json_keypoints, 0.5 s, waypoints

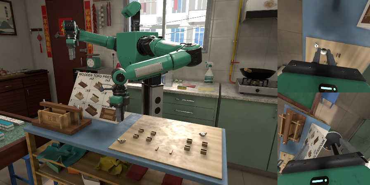R 537 -59 371, 0 -1 -100, -34 -94 1, 110. L 469 544 118, 0 0 -100, -83 -56 0, 21. Base. Camera 825 1280 476, -51 -82 -27, -85 53 0
{"right": {"points": [536.6, -57.9, 491.2, 559.2, 2.3, 370.8, 514.4, -119.8, 371.5]}, "left": {"points": [468.5, 544.4, 237.5, 451.4, 532.8, 117.6, 485.7, 555.9, 117.5]}, "base": [0.0, 0.0, 0.000]}

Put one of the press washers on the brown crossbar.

{"right": {"points": [536.5, -57.9, 491.2, 559.2, 2.3, 370.8, 514.4, -119.7, 371.5]}, "left": {"points": [574.3, 382.5, 278.8, 566.0, 376.8, 158.8, 582.6, 388.0, 158.8]}}
